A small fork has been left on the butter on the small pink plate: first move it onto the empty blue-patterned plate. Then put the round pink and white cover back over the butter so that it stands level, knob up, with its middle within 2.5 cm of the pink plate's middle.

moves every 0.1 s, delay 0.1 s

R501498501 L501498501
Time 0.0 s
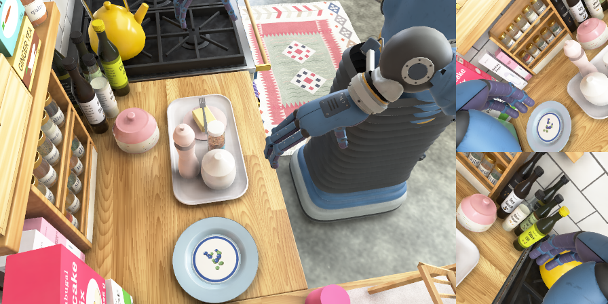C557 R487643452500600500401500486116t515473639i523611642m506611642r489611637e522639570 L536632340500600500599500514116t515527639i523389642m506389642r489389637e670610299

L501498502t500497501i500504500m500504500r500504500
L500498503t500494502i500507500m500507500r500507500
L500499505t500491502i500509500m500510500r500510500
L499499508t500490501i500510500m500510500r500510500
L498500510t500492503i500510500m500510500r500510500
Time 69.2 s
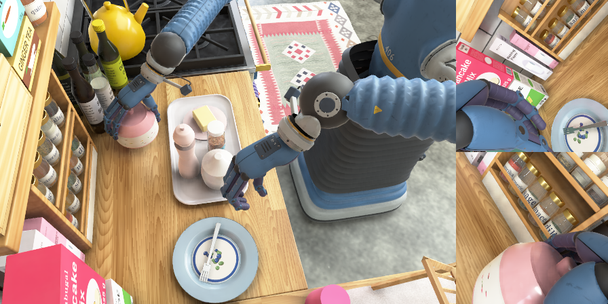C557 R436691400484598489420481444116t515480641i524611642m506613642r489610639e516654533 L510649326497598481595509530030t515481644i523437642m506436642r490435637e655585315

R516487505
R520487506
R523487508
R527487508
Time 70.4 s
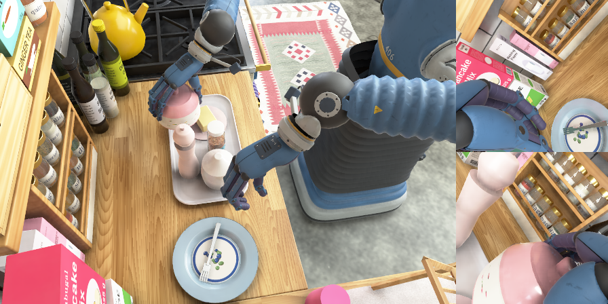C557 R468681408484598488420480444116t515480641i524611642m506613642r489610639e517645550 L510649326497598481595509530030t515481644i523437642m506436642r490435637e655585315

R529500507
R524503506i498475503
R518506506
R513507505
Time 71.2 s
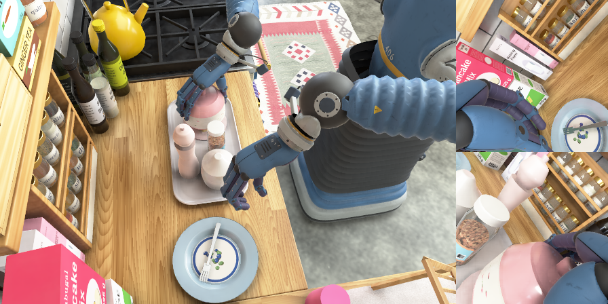C557 R484686412484598489420480444116t515480641i523611642m506613642r489610639e517646556 L510649326497598481595509530030t515481644i523437642m506436642r490435637e655585315

hold
hold
R501498501
R501499501
R501502502i497474503
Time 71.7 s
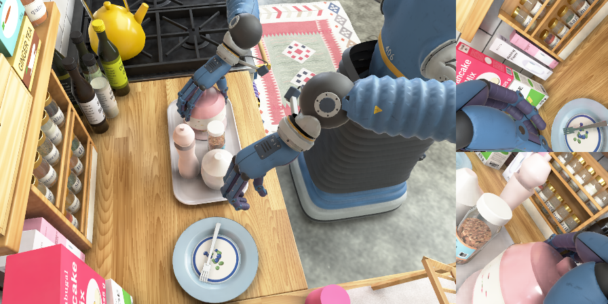C557 R484686412484598489420481444116t515480641i523611642m506613642r489610639e517647556 L510649326497598481595509530030t515481644i523437642m506436642r490435637e655585315

R501503502
R501505501
R502506500
R502507501
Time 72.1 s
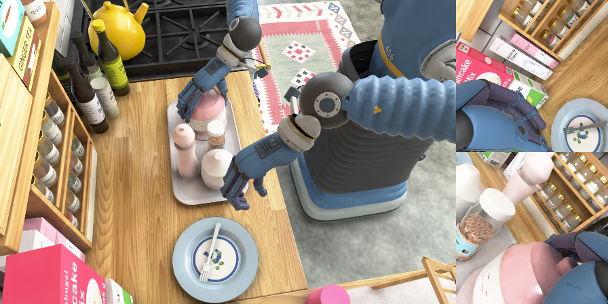C557 R484688412484598489420480444116t515480641i523611642m506613642r489610639e517648556 L510649326497598481595509530030t515481644i523437642m506436642r490435637e655585315

R502507501
R502507501
R502507501
R501506501
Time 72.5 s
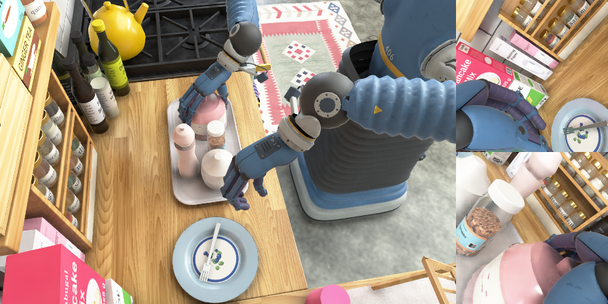C557 R485693412484598489420481444116t515480641i523611642m506613642r489610639e517650556 L510649326497598481595509530030t515481644i523437642m506436642r490435637e655585315

R501504501
R501501501
R501499501
hold
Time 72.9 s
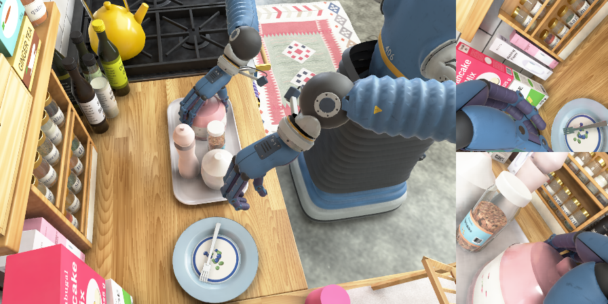C557 R485695411484598489420481444116t515480641i523611642m506613642r489610639e517652556 L510649326497598481595509530030t515481644i523437642m506436642r490435637e655585315

hold
R501499501t499505501i499487502m501492501r500496501
Rt501500500i500500501m500500501r500500501
Rt500499500i500501500m500501500r500501500
Rm500500499r500501499
Rt499500500i500499499m500500498
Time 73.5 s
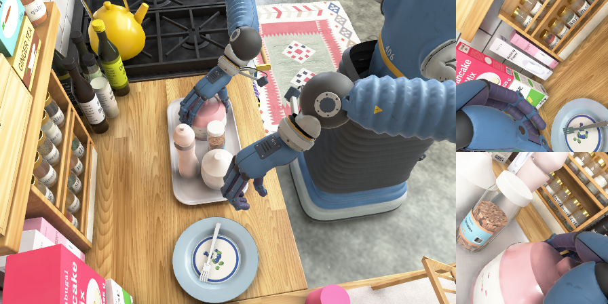C557 R485696411484598489420480444116t516475640i523614641m506615641r489612638e517652556 L510649326497598481595509530030t515481644i523437642m506436642r490435637e655585315

Rm500500499r500501499
Rt500498499i499503497m500504497r500505497
Rt500491495i499508494m500508494r500509494
Rt500485492i499513491m500510492r500510493
Rt500489494i500508495m500506496
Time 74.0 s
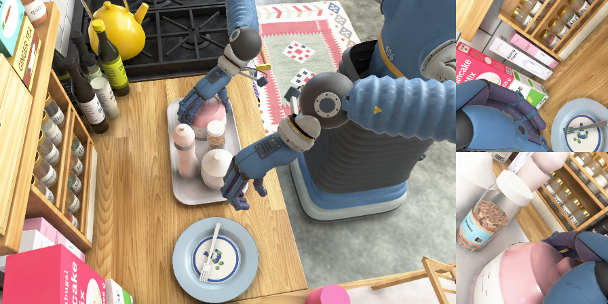C557 R485696411484598489420480444116t515472638i523618637m506620637r489618634e517652556 L510649326497598481595509530030t515481644i523437642m506436642r490435637e655585315

Rt500496498i500502500m500501500
Ri500497503m500498502r500499500
Rt500501501i500496503m500497502r500498501
Rm500497502
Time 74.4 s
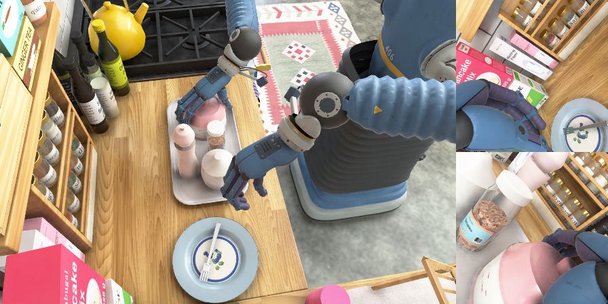C557 R485696411484598489420480444116t515462633i523625634m506625634r489624630e517652556 L510649326497598481595509530030t515481644i523437642m506436642r490435637e655585315

Ri500498501
hold
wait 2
R501496502 Lt500504500i500496500m500497500r500497500
R501492502 Lt500508500i500493500m500493500r500493500
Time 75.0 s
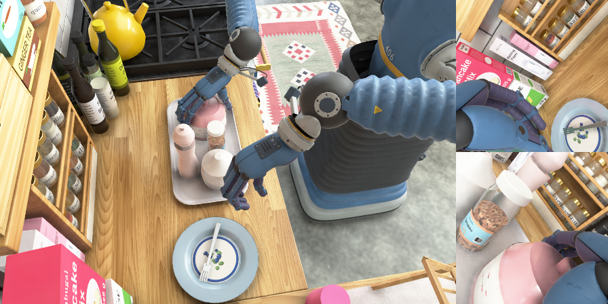C557 R485696411484598489420481444116t515463633i522621636m506622636r489622631e517652556 L510649326497598481595509530030t515481644i523436642m506436642r490435637e655585315

R501487502 Lt500510499i500490500m500491500r500490500
R501483501 Lt500510499i500490500m500490500r500490500
R502477501 Lt500511499i500490500m500490500r500490500
R502473500 Lt500511498i500490500m500489500r500490500
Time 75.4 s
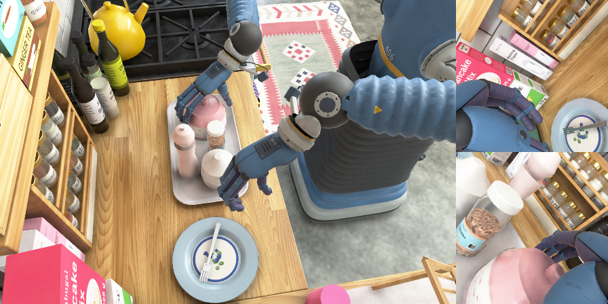C557 R485690412484598489420480444116t515463633i522621636m506622636r489622631e517650556 L510649326497598481595509530054t515493644i523424642m506424642r490423637e655585315

R501469501 Lt500511498i500489500m500489500r500489500
R500466502 Lt500511498i500489500m500490500r500489500
R501463503 Lt500510501i500490500m500490500r500490500
R502460502 Lt500511500i500490500m500490500r500490500
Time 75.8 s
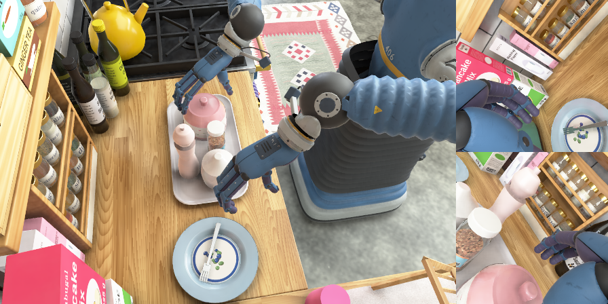C557 R485678412484598489420480444116t515463633i522621636m506622636r489622631e518643556 L510649326497598481595509530083t515507642i523409642m506410642r489409637e655585315

R501457503 Lt500512499i500490500m500490500r500490500
R501457505 Lt500511497i500490500m500490500r500490500
R501456509 Lt500510497i500490500m500490500r500490500
R503457515 Lt500508497i500492500m500491500r500492500
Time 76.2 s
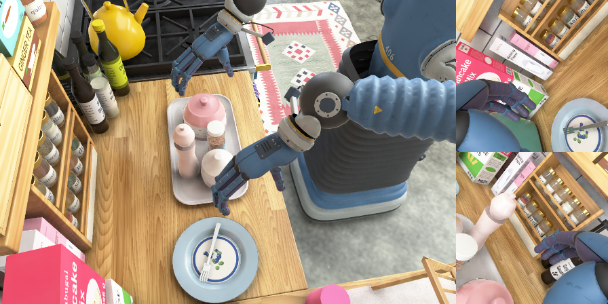C557 R485660413484598489420480444116t515463633i522621636m506622636r489622631e520634555 L510649326497598481595509530110t515520641i523396642m506396642r489395638e655585315

R505464522 Lr500495500
R508472526 Li500498500
R509482530
R509488532
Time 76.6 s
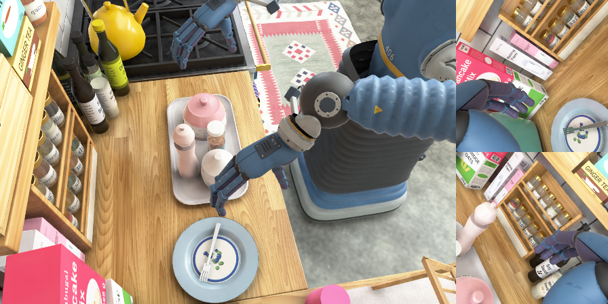C557 R487647422484598488420480444116t515463633i522621636m506622636r489622631e523628562 L510649326497598481595509530116t515527639i523389642m506389642r489388638e655585315

R508492531
R506495527
R504496522
R503497518
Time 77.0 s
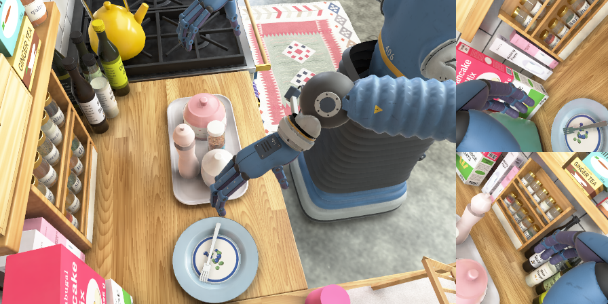C557 R490644434484598488420480444116t515463633i522621636m506622636r489622631e525628573 L510649326497598481595509530116t515527639i523389642m506389642r489388638e655585315

R502497513
R502498509
R502498505
hold
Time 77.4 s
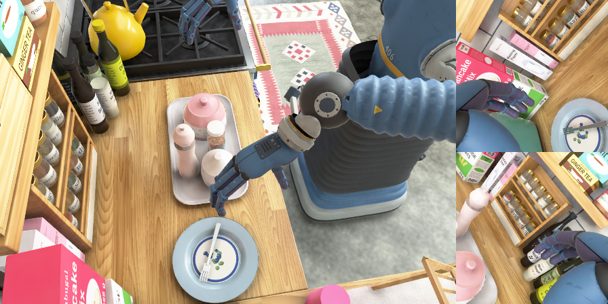C557 R491644439484598489420480444116t515463633i522621636m506622636r489622631e527628578 L510649326497598481595509530116t515527639i523389642m506389642r489388638e655585315

hold
hold
hold
hold
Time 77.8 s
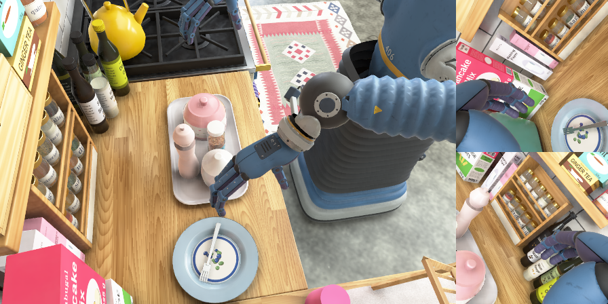C557 R491644439484598489420480444116t515463633i522621636m506622636r489622631e527628579 L510649326497598481595509530116t515527639i523389642m506389642r489388638e655585315

hold
hold
hold
hold
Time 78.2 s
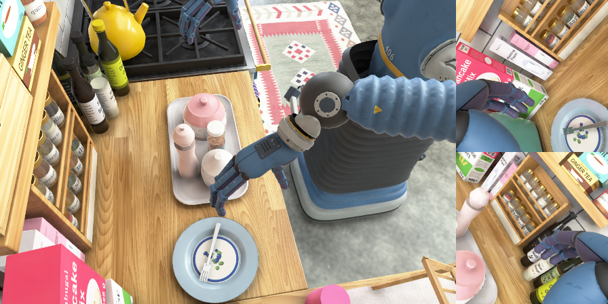C557 R491644439484598489420480444116t515463633i522621636m506622636r489622631e527628579 L510649326497598481595509530116t515527639i523389642m506389642r489388638e655585315

done
